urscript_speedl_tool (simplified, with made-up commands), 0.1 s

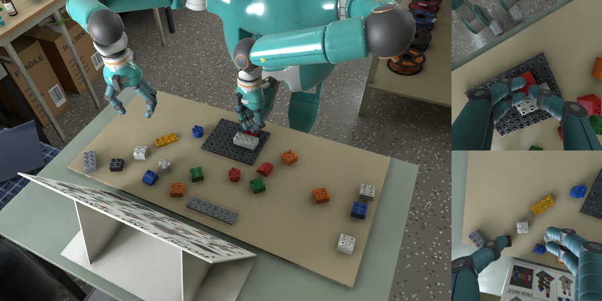R -286 626 713, 0 100 0, 99 0 -12, 54, tips 0 -36 146, 12 35 146, -12 35 146. L 10 731 733, -1 100 0, 54 0 -84, 3, tips 0 10 145, 12 -10 146, -12 -9 146. Base. Camera 784, -6 75 66, 100 8 0

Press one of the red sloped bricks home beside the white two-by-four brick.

right: speedl(in_tool([0.000, 0.000, 0.000, 0.00, 0.00, 0.00]), a=5)
right: rq_move(145)
right: set_thumb([0.000, 0.000, 0.000])
right: set_index([0.000, 0.000, 0.000])
right: set_middle([0.000, 0.000, 0.000])
left: speedl(in_tool([0.000, 0.000, 0.005, 0.00, 0.00, 0.00]), a=5)
left: rq_move(247)
left: set_thumb([0.000, -0.015, -0.009])
left: set_index([0.000, 0.011, -0.005])
left: set_middle([0.000, 0.000, 0.000])
set_base([0.000, 0.000, 0.00])
